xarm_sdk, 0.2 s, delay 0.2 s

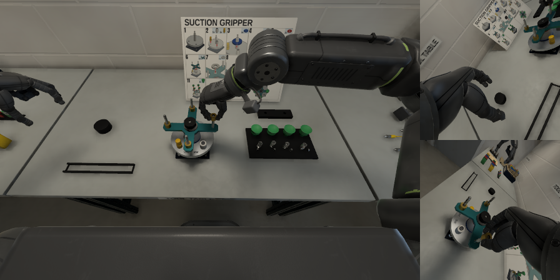R 414 -5 164, 4 -1 -100, 26 96 0, 11, tips 12 24 105, 20 47 105, 6 49 106, -8 36 48, -18 35 44. L 380 400 222, 0 0 -100, -91 42 0, 64, tips 12 -1 105, 20 -78 105, 5 -78 105, -9 -34 56, -18 -33 50. Base. Head 0 57. Camera 122 2 493, 54 0 -84, 0 -100 0
right.set_servo_cartesian([413.7, -5.4, 163.7, -179.9, 2.6, 164.8])
right.set_gripper_position(118)
right.move_thumb(12.1, 24.4, 104.9)
right.move_index(20.0, 47.0, 104.8)
right.move_middle(5.9, 49.4, 105.9)
right.move_ring(-8.2, 36.0, 48.1)
right.move_little(-18.2, 34.9, 44.2)
left.set_servo_cartesian([380.5, 400.0, 221.7, 180.0, -0.1, -115.0])
left.set_gripper_position(676)
left.move_thumb(12.4, -1.2, 104.6)
left.move_index(19.5, -77.9, 105.3)
left.move_middle(4.9, -77.8, 105.4)
left.move_ring(-8.6, -34.1, 55.5)
left.move_little(-18.0, -32.6, 49.9)
base.move(0.0, 0.0, 0.0)
head.move(0.1, 57.2)

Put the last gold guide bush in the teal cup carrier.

right.set_servo_cartesian([414.2, -5.4, 151.1, -179.9, 2.7, 164.8])
right.set_gripper_position(0)
right.move_thumb(12.5, 33.8, 102.6)
right.move_index(19.5, 44.9, 104.7)
right.move_middle(5.0, 43.2, 103.1)
right.move_ring(-8.2, 36.1, 47.8)
right.move_little(-18.0, 34.7, 44.5)
left.set_servo_cartesian([380.4, 399.6, 221.8, 180.0, -0.1, -115.0])
left.set_gripper_position(681)
left.move_thumb(12.4, -0.8, 104.6)
left.move_index(19.5, -78.3, 105.3)
left.move_middle(4.9, -77.6, 105.4)
left.move_ring(-8.6, -34.1, 55.6)
left.move_little(-17.8, -32.5, 49.9)
base.move(0.0, -0.1, 0.0)
